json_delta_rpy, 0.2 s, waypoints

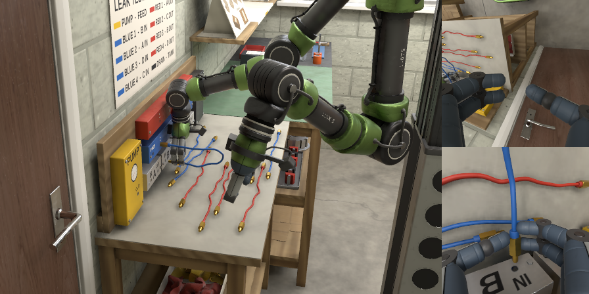R 612 -173 900, -6 42 -90, -9 90 43, 7, tips 0 -14 127, 12 10 130, -12 11 131. L 330 384 1142, 23 -37 -90, 16 93 -34, 24, tips 0 21 130, 12 -20 130, -12 -20 131. Base. Camera 187 1257 1614, 18 -90 -40, -98 -21 2

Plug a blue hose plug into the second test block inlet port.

{"right": {"position": {"x": 13.1, "y": 0.0, "z": 0.0}, "rotation": {"roll": 0.3, "pitch": -2.3, "yaw": -1.4}, "grip": 0.00, "thumb": {"thumb_x": 0.0, "thumb_y": 7.5, "thumb_z": -3.5}, "index": {"index_x": 0.0, "index_y": -7.0, "index_z": -4.1}, "middle": {"middle_x": 0.0, "middle_y": -8.1, "middle_z": -4.2}}, "left": {"thumb": {"thumb_x": 0.0, "thumb_y": 0.2, "thumb_z": -0.3}, "index": {"index_x": 0.0, "index_y": 0.1, "index_z": -0.1}, "middle": {"middle_x": 0.0, "middle_y": 0.1, "middle_z": -0.4}}, "base": {"forward": 0.2, "left": 0.0, "turn_left": 0.0}}
